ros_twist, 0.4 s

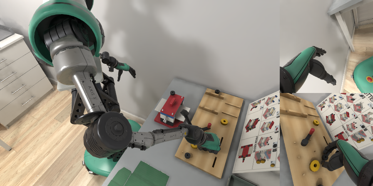R 433 -416 810, 0 0 -100, 99 -11 0, 24, tips 15 26 124, 24 66 125, 6 65 125, -10 40 66, -21 39 59. L 185 246 744, 0 0 -100, -100 0 0, 96, tips 15 12 123, 21 -106 124, 4 -106 125, -13 -107 122, -28 -104 102. Base. Camera 126 -722 1579, 10 69 -72, 97 -24 -9

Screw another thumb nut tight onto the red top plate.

right_twist: {linear: {x: 0.000, y: 0.000, z: 0.004}, angular: {x: 0.00, y: 0.00, z: 0.00}}
right_gripper: {position: 0.019}
right_thumb: {thumb_x: 0.000, thumb_y: -0.005, thumb_z: 0.000}
right_index: {index_x: 0.000, index_y: -0.012, index_z: 0.000}
right_middle: {middle_x: 0.000, middle_y: 0.002, middle_z: 0.001}
right_ring: {ring_x: 0.000, ring_y: 0.000, ring_z: 0.000}
right_little: {little_x: 0.000, little_y: 0.000, little_z: 0.000}
left_twist: {linear: {x: 0.000, y: 0.000, z: 0.000}, angular: {x: 0.00, y: 0.00, z: 0.00}}
left_gripper: {position: 0.096}
left_thumb: {thumb_x: 0.000, thumb_y: 0.000, thumb_z: 0.000}
left_index: {index_x: 0.000, index_y: 0.000, index_z: 0.000}
left_middle: {middle_x: 0.000, middle_y: 0.000, middle_z: 0.000}
left_ring: {ring_x: 0.000, ring_y: 0.000, ring_z: 0.000}
left_little: {little_x: 0.000, little_y: 0.000, little_z: 0.000}
cmd_vel: {linear: {x: 0.000, y: 0.000}, angular: {z: 0.000}}
